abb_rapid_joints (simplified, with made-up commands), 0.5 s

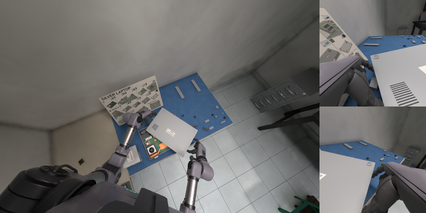R joints -31 -5 109 9 -36 21, 307 -200 858, 14 43 -89, 93 -37 -3, 57, tips 15 -3 124, 25 95 125, 5 44 74, -11 40 66, -27 38 60. L joints -9 -2 97 31 -58 -11, 403 148 858, -11 -44 -89, -98 18 3, 56, tips 15 2 124, 25 -95 126, 5 -44 74, -11 -40 66, -27 -38 59. Torso joints 623. Base. Head 19 69. Camera 213 18 1710, 34 12 -93, 32 -95 0
T_ROB_R: MoveAbsJ [-31.4,-5.4,109.4,9.1,-36.1,20.8], v10, fine, tool0;
T_ROB_R: g_MoveTo 56.9;
T_ROB_R: Set_thumb [15.0,-2.7,124.2];
T_ROB_R: Set_index [24.9,95.0,125.1];
T_ROB_R: Set_middle [5.0,43.5,74.1];
T_ROB_R: Set_ring [-11.3,40.2,65.9];
T_ROB_R: Set_little [-27.1,37.8,59.6];
T_ROB_L: MoveAbsJ [-8.9,-1.9,97.5,30.7,-58.4,-10.9], v10, fine, tool0;
T_ROB_L: g_MoveTo 56.2;
T_ROB_L: Set_thumb [14.8,1.8,124.2];
T_ROB_L: Set_index [24.9,-95.3,125.7];
T_ROB_L: Set_middle [5.0,-43.5,74.3];
T_ROB_L: Set_ring [-11.3,-40.2,65.8];
T_ROB_L: Set_little [-27.1,-37.7,59.0];
Set_torso [622.9];
Set_base [0.0,0.0,0.0];
Set_head [18.8,68.7];

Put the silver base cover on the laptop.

T_ROB_R: MoveAbsJ [-31.4,-5.4,109.4,9.2,-36.0,20.8], v60, fine, tool0;
T_ROB_R: g_MoveTo 56.1;
T_ROB_R: Set_thumb [16.9,-2.6,124.0];
T_ROB_R: Set_index [25.0,94.4,125.6];
T_ROB_R: Set_middle [5.0,43.4,73.9];
T_ROB_R: Set_ring [-11.4,40.4,65.8];
T_ROB_R: Set_little [-27.1,38.0,59.3];
T_ROB_L: MoveAbsJ [-9.0,-2.3,97.4,30.5,-58.4,-10.9], v60, fine, tool0;
T_ROB_L: Set_thumb [17.9,2.9,124.1];
T_ROB_L: Set_index [24.9,-94.3,125.7];
T_ROB_L: Set_middle [5.0,-43.5,74.4];
T_ROB_L: Set_ring [-11.5,-40.2,65.9];
T_ROB_L: Set_little [-27.3,-37.6,59.1];
Set_base [0.1,-42.3,8.0];
